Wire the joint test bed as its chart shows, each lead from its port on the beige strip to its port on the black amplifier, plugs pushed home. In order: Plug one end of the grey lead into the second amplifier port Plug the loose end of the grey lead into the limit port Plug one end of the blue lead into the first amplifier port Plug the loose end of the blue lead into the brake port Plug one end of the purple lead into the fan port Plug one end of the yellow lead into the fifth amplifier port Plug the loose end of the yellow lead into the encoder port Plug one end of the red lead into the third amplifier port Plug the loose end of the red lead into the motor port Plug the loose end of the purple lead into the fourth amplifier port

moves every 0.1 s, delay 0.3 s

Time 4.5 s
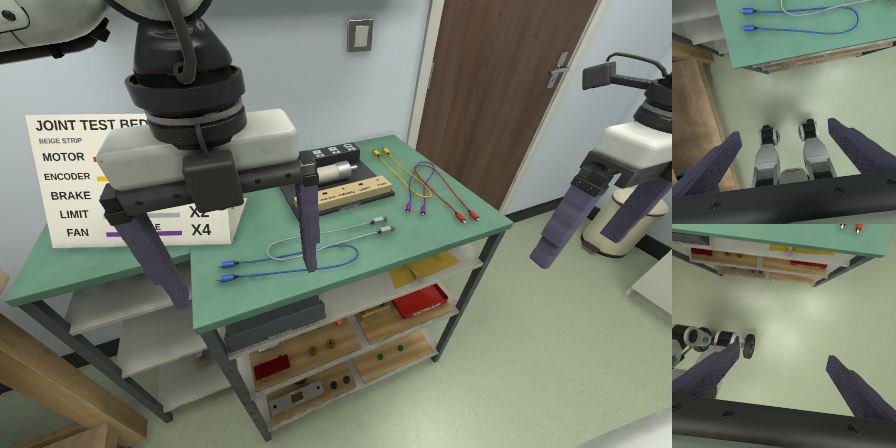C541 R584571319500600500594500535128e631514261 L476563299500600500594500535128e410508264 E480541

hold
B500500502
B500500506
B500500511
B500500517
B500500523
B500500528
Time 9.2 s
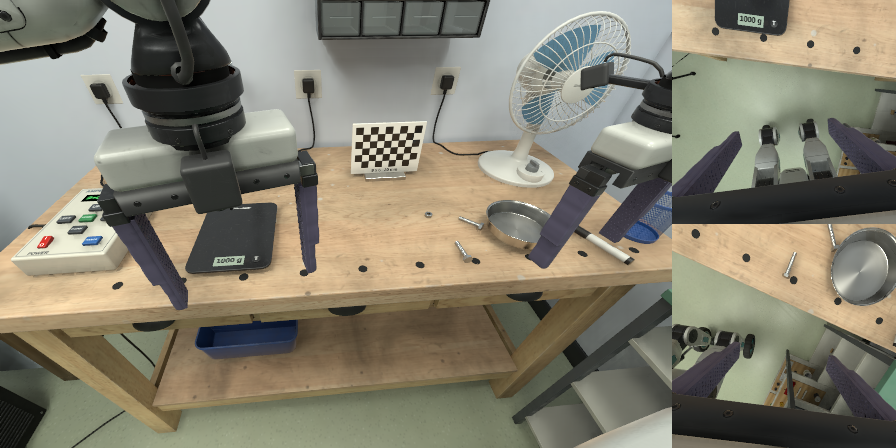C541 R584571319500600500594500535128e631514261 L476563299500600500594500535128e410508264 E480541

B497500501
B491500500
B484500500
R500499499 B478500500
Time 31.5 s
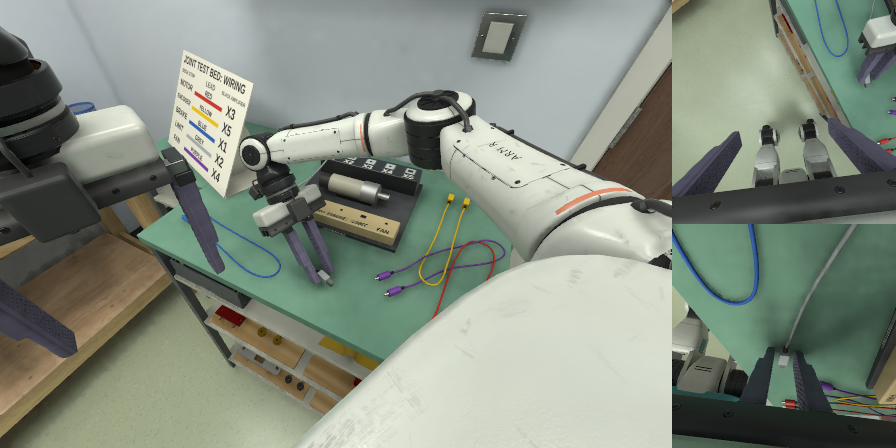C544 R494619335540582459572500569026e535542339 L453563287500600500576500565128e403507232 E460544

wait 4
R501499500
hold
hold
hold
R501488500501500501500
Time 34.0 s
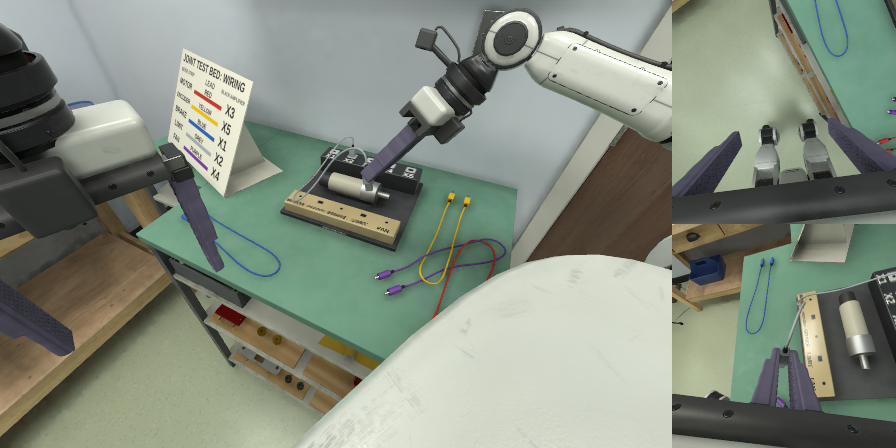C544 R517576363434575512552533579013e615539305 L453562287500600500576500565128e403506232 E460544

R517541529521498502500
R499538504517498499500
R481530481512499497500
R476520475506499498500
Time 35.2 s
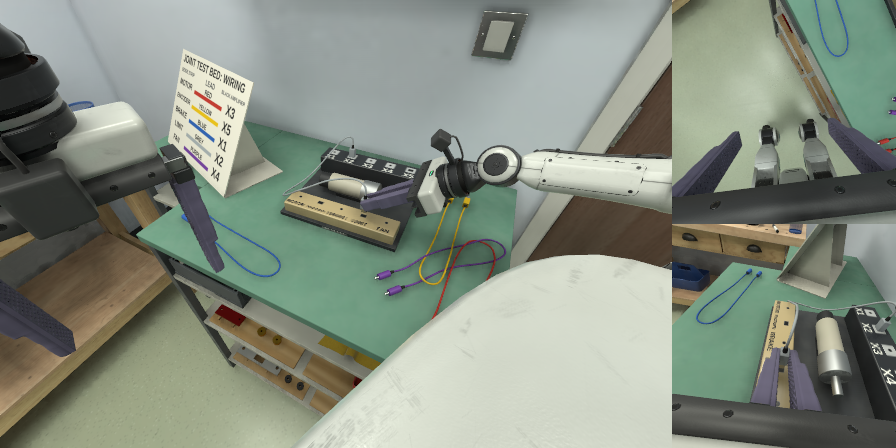C544 R516600371425557535542500591013e619542298 L453562287500600500576500565128e403506232 E460544

R500502500
R501505500
R501506501
R500505501
R500505500
R500505499e500502500
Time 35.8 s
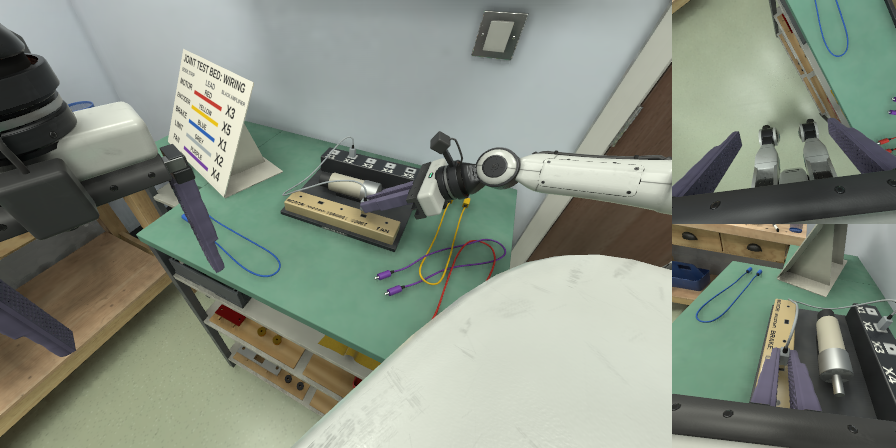C544 R516602372425557535542500591013e618542298 L453562287500600500576500565128e403506232 E460544

R500505500e500503500
R501505500e499502501
R501506500500500499500e499499502
R501508500e498500503
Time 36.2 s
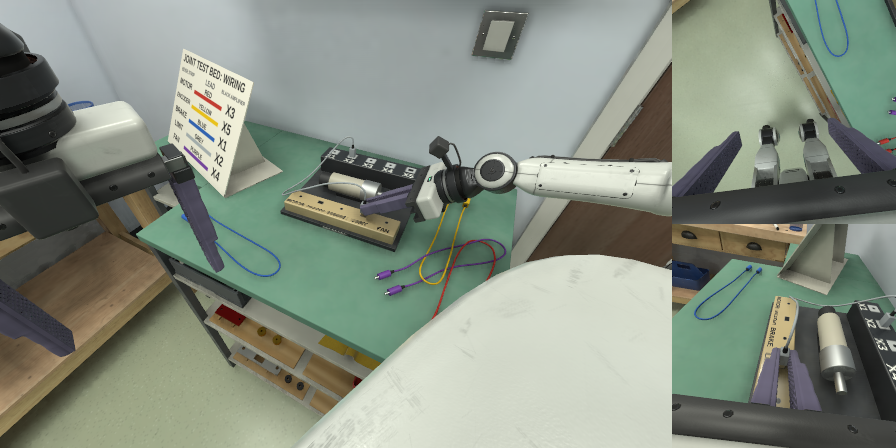C544 R516604372425557535542500591013e618542299 L453562287500600500576500565128e403506232 E460544

R501508500
R501509500
R501511500
R501512500
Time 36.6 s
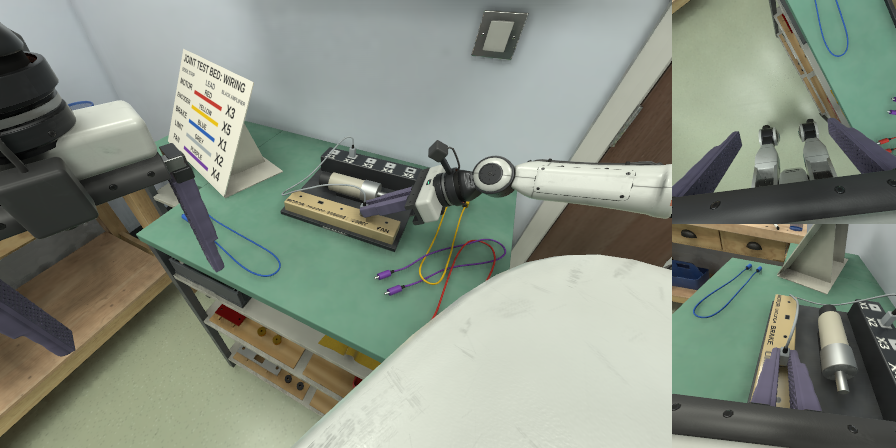C544 R516605372425556535542500591013e618543299 L453562287500600500576500565128e403506233 E460544

R501513500
R500501501500500500500
R501501500499500499500
R500501500
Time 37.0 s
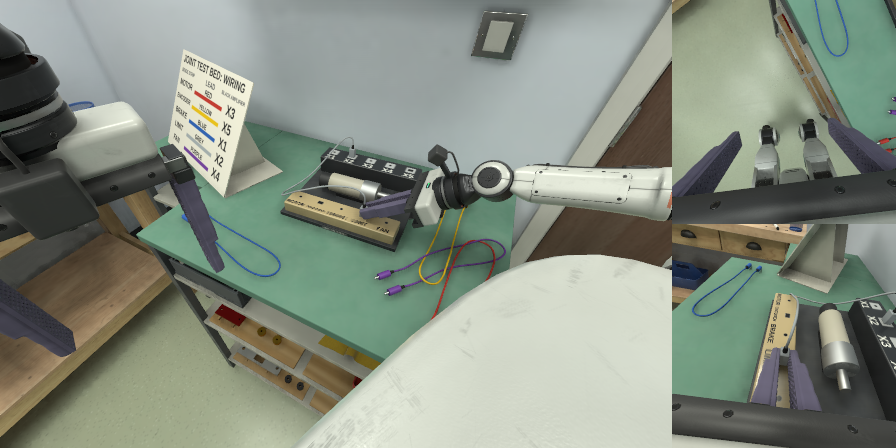C544 R516607372425556536542499591013e618543300 L453562287500600500576500565128e403506233 E460544

hold
hold
hold
R501501500500500499514
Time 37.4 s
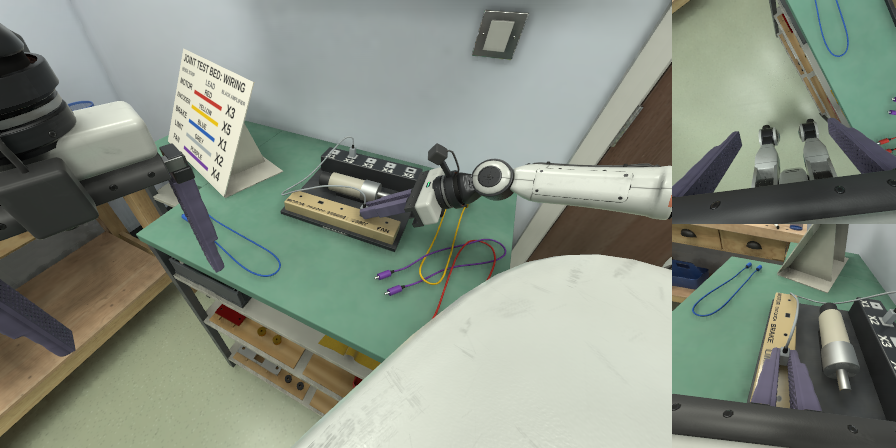C544 R516606372425556535542500591013e618543299 L453562287500600500576500565128e403506232 E460544

R501501500499500499507
hold
hold
hold
hold
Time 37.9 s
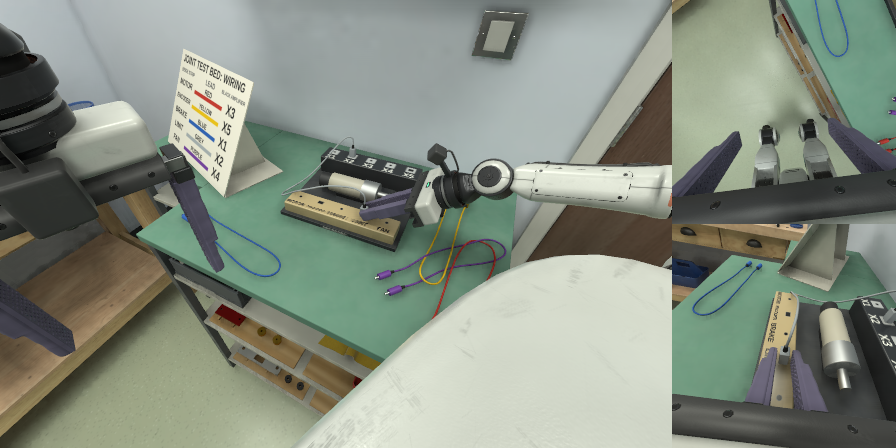C544 R516607371426557535542500591027e618542299 L453562287500600500576500565128e403506232 E460544

R501499500
R508493496
R516484492500500500508
R522476489
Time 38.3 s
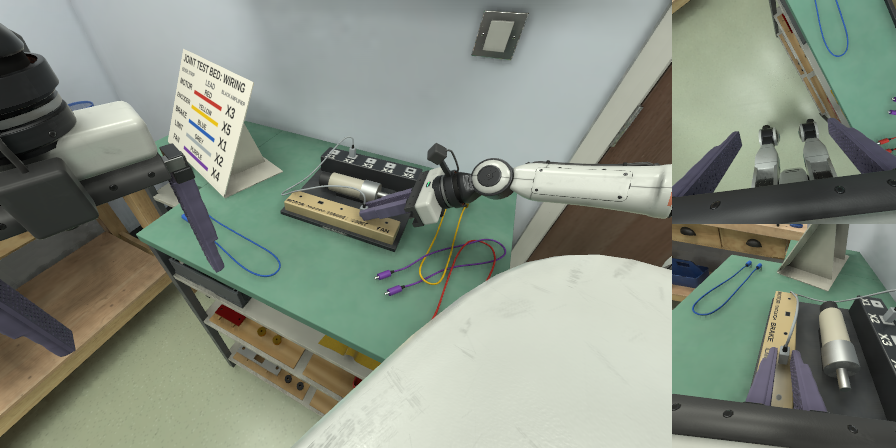C544 R517607372426557535542500591020e618542299 L453562287500600500576500565128e403506232 E460544

R522471489501500500500
R513472491505496497500
R500475494510492493500
R484484498516487490500
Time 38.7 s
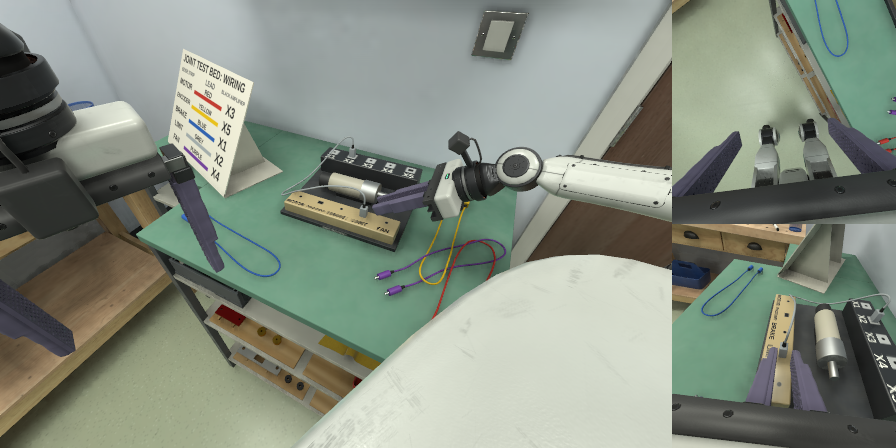C544 R525597367426557535543499590023e623544287 L453562287500600500576500565128e403506232 E460544

R471494500521483487500
R463500501523482486500
R460503502523481486500
R458504503523481486500
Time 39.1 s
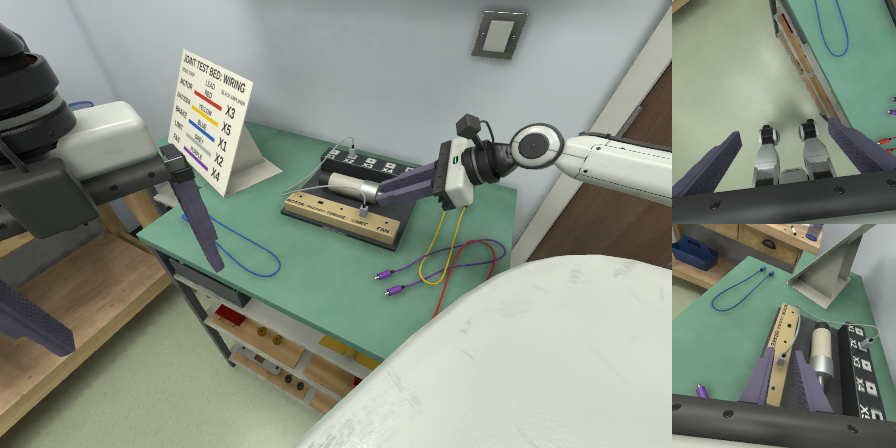C544 R520590366428560535523472593028e622541290 L453562287500600500576500565128e403506232 E460544

R457505503523481486500
R456505503523481486500
R456506504523481486500
R456506504523480486500
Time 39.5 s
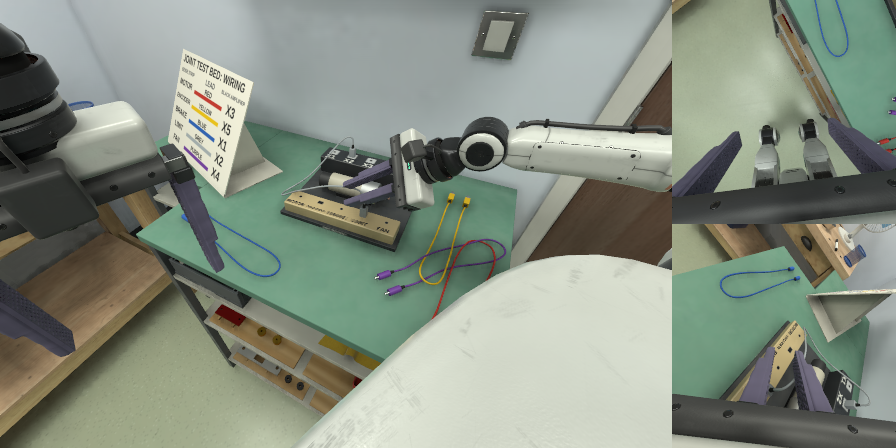C544 R503591367431562536491443582028e616538303 L453562287500600500576500565128e403506232 E460544

R456506504523480486500
R457506505523480487500e460493531 Le500500500
R457505505523480487500
R457505505523480487500
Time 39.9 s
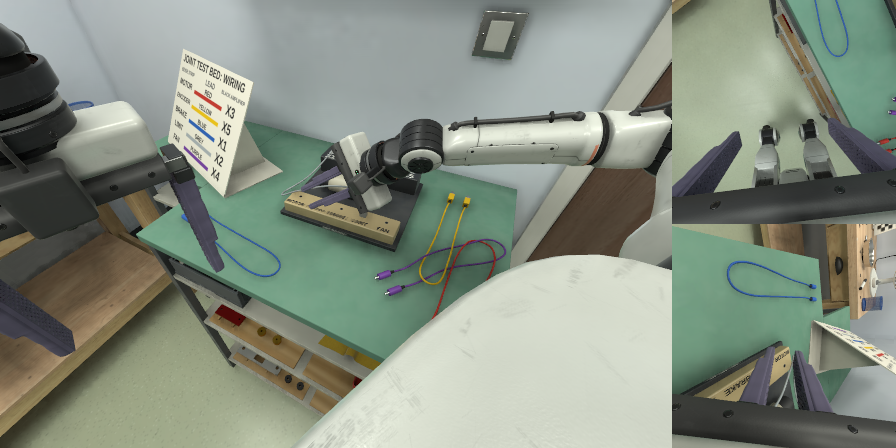C544 R481594369434564538452424544028e597536325 L453562287500600500576500565128e403506232 E460544

R458507505523481487500
R459506506523481487500
R460506506523480487500
R461506507524480487500
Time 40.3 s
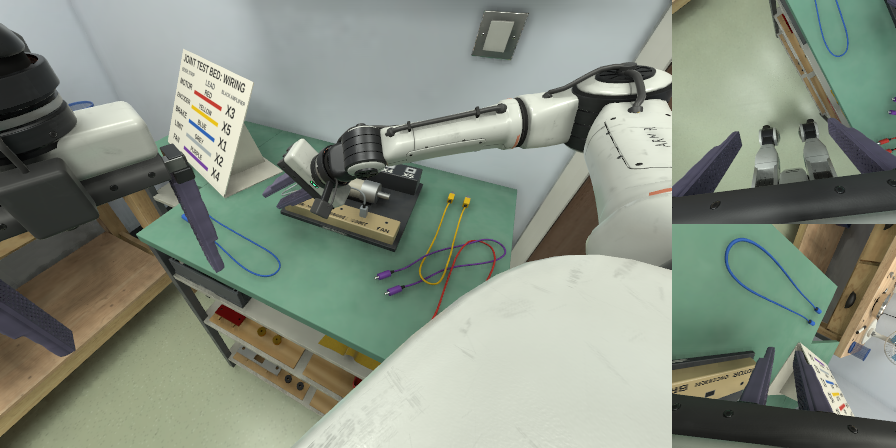C544 R461597371434564540430429498028e577533336 L453562287500600500576500565128e403506232 E460544

R462506507524481487500
R463507507524481487500e455494504
R465509507524482487500e457493501
R469511508523483488500e461498499
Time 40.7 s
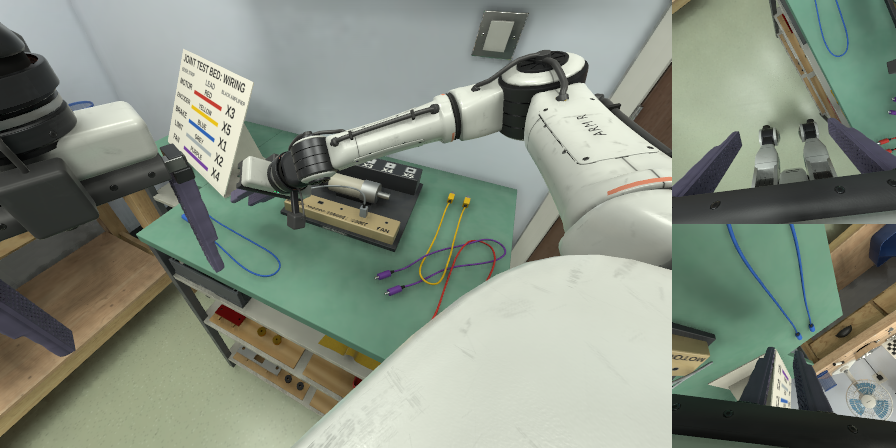C544 R443600374435562543425454453028e557531340 L453562287500600500576500565128e403506232 E460544

R473513508521484489500e467504498
R481515507516488492500
R489515505509493495500
R496510503504497497500
